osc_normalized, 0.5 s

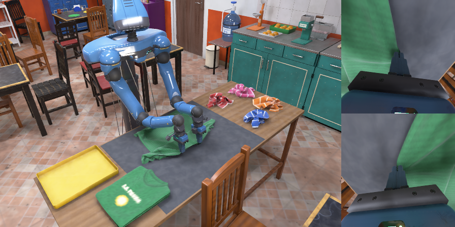R 632 -88 846, 15 0 -99, -99 0 -15, 4. L 640 63 845, 15 -1 -99, 99 0 15, 2. Base. Camera 1566 -928 1981, -65 52 -56, 65 76 -3

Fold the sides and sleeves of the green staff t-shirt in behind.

[0.353, 0.060, 0.031, -0.003, -0.378, 0.006, 0.86, 0.338, 0.049, 0.037, 0.001, -0.368, 0.000, 1.00, -0.002, 0.000, 0.000]
